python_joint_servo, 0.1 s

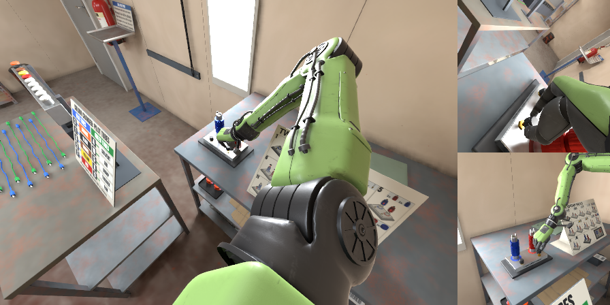R joints -53 106 104 -23 92, 430 -481 909, 3 -25 -97, 99 11 0, 8, tips 15 31 124, 15 62 125, 7 45 63, -10 43 56. Torso joints 760. Base. Head -52 50. Camera 97 -61 1510, 40 -51 -77, -79 -61 0
arm.servo_j([-0.930, 1.847, 1.819, -0.393, 1.608])
arm.gripper.move(0.008)
arm.move_thumb(0.015, 0.031, 0.124)
arm.move_index(0.015, 0.062, 0.125)
arm.move_middle(0.007, 0.045, 0.063)
arm.move_ring(-0.010, 0.043, 0.056)
torso.move(0.760)
base.move(0.000, 0.000, 0.000)
head.move(-0.909, 0.873)

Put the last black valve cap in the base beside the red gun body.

arm.servo_j([-0.929, 1.846, 1.819, -0.392, 1.608])
arm.gripper.move(0.000)
arm.move_thumb(0.016, 0.040, 0.122)
arm.move_index(0.016, 0.053, 0.123)
arm.move_middle(0.006, 0.045, 0.064)
torso.move(0.756)
